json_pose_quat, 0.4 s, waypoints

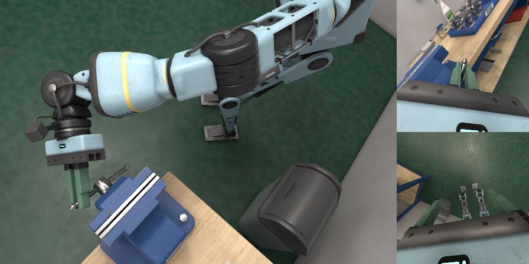R 431 37 1147, 0 0 -100, 0 -100 0, 110. L 604 641 955, -11 94 -33, 71 -16 -68, 10. Camera 514 756 1558, -22 -38 -90, -98 9 20
{"right": {"position": [0.431, 0.037, 1.147], "rotation": [0.000, -1.000, -0.001, 0.000], "gripper": 0.110}, "left": {"position": [0.604, 0.641, 0.955], "rotation": [0.548, -0.739, -0.346, -0.183], "gripper": 0.010}}

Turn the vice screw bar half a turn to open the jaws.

{"right": {"position": [0.430, 0.037, 1.147]}, "left": {"position": [0.600, 0.639, 0.962], "rotation": [0.537, -0.719, -0.388, -0.211], "gripper": 0.007}}
